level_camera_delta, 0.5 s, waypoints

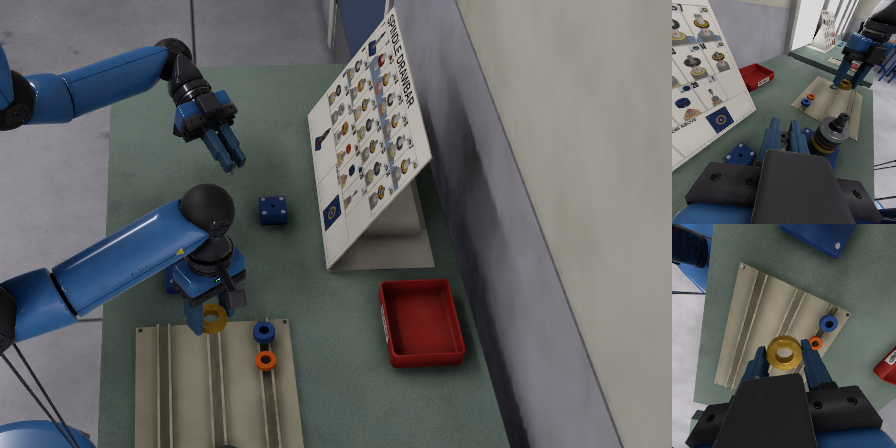R -112 1188 959, 0 100 1, 76 0 65, 47. L -101 1156 1270, 54 34 -77, -82 0 -57, 14. Base. Camera 2175, 5 71 70, 100 -6 0

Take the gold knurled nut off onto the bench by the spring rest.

R510545459499538500490 L500500500500500500486 B500500500
